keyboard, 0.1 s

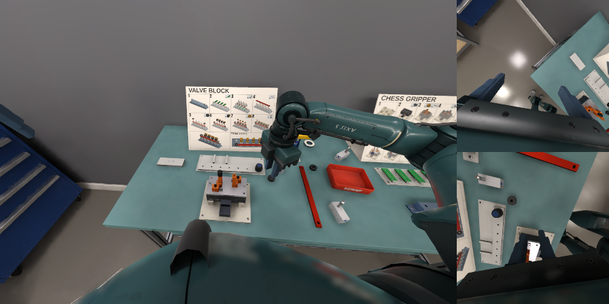R 136 375 297, 0 100 0, 37 0 -93, 24. L -459 188 217, -12 97 22, 87 0 50, 110. Base. Head -10 45. Camera 1397, 0 71 71, 100 0 0

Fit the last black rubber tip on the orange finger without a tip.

B 0 -15 0.0
